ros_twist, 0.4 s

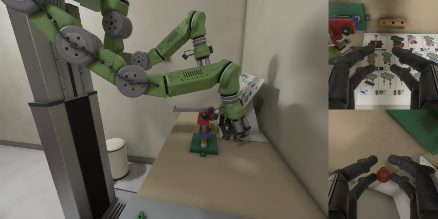R 633 53 61, 19 17 -97, -66 75 0, 16, tips 18 -16 146, 18 16 146, -18 19 148, -18 -19 148. L 516 213 269, 21 1 -98, -1 100 1, 26, tips 18 21 147, 18 -21 147, -18 -21 146, -18 20 147. Base. Camera 543 -552 345, -30 91 -28, 95 29 -6

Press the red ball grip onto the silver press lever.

right_twist: {linear: {x: -0.001, y: 0.002, z: 0.229}, angular: {x: 0.00, y: 0.00, z: -0.09}}
right_gripper: {position: 0.017}
right_thumb: {thumb_x: 0.000, thumb_y: 0.000, thumb_z: 0.000}
right_index: {index_x: 0.000, index_y: 0.000, index_z: 0.000}
right_middle: {middle_x: 0.000, middle_y: -0.006, middle_z: -0.003}
right_ring: {ring_x: 0.000, ring_y: 0.009, ring_z: -0.004}
left_twist: {linear: {x: 0.000, y: 0.000, z: 0.000}, angular: {x: 0.00, y: 0.00, z: 0.00}}
left_gripper: {position: 0.027}
left_thumb: {thumb_x: 0.000, thumb_y: 0.000, thumb_z: 0.000}
left_index: {index_x: 0.000, index_y: 0.000, index_z: 0.000}
left_middle: {middle_x: 0.000, middle_y: 0.000, middle_z: 0.000}
left_ring: {ring_x: 0.000, ring_y: 0.000, ring_z: 0.000}
cmd_vel: {linear: {x: 0.000, y: 0.000}, angular: {z: 0.000}}
